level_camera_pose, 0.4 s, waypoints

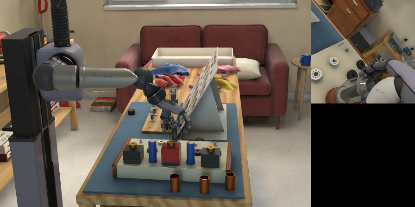R 46 583 1483, 1 100 1, 99 -1 -13, 54, tips 13 5 104, 20 72 105, 5 72 105, -8 34 53. Base. Camera 718, -1 31 95, 100 3 0
R512646621501600501599499487054t500500500i500500500m500500500r500500500 B500500500

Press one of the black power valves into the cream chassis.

R512642621501600501599499487054t500501500r500500501
